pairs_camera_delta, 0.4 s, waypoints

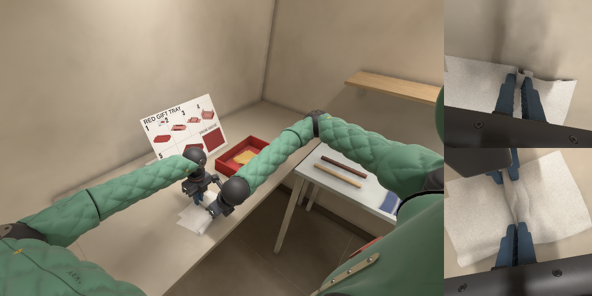R -33 246 831, -36 54 76, 68 -41 61, 3. L -95 214 878, 2 84 55, 69 -41 60, 11. Base. Camera 701, 3 -82 -58

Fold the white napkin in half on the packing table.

R: position x=+0 y=+3 z=+2 grip=+7 | L: position x=-1 y=+2 z=+2 rotation rx=-0.1 ry=-0.3 rz=+0.4 grip=+15 | base forward=+0 left=+0 turn_left=+0.0
